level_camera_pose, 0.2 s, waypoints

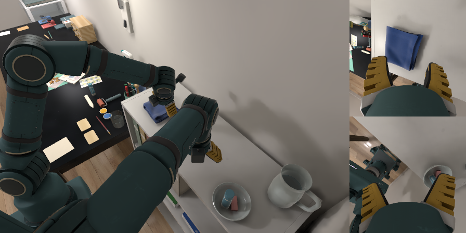R 48 543 329, 0 100 0, 100 0 0, 87. L -51 589 609, -6 91 42, 57 38 -73, 70. Camera 689, -1 74 67, 100 2 0
R512636332500600500600500500087 L487647402494591542557538427070

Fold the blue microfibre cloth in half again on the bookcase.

L479638395502595532559525423087
